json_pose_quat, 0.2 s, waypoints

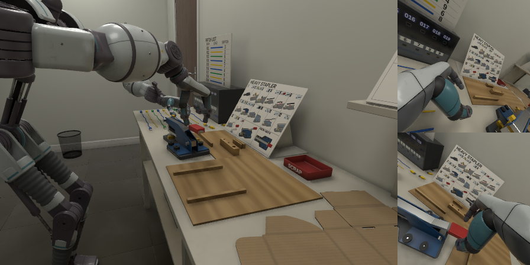R 653 -258 158, 1 1 -100, 95 32 1, 35, tips 21 20 153, 22 96 155, 9 54 93. L 627 166 84, 15 -88 -45, -98 -17 0, 34, tips 21 -20 153, 21 -95 154, 9 -55 93. Camera 534 -1143 385, 14 95 -30, 99 -14 0
{"right": {"position": [0.653, -0.258, 0.158], "rotation": [0.001, 0.581, 0.814, 0.008], "gripper": 0.035, "thumb": [0.021, 0.020, 0.153], "index": [0.022, 0.096, 0.155], "middle": [0.009, 0.054, 0.093]}, "left": {"position": [0.627, 0.166, 0.084], "rotation": [0.339, 0.652, -0.546, 0.403], "gripper": 0.034, "thumb": [0.021, -0.020, 0.153], "index": [0.021, -0.095, 0.154], "middle": [0.009, -0.055, 0.093]}}

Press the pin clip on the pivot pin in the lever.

{"right": {"position": [0.652, -0.257, 0.174], "rotation": [0.000, 0.581, 0.814, 0.008]}, "left": {"position": [0.627, 0.166, 0.083], "rotation": [0.338, 0.651, -0.547, 0.403], "gripper": 0.035, "index": [0.021, -0.096, 0.154]}}
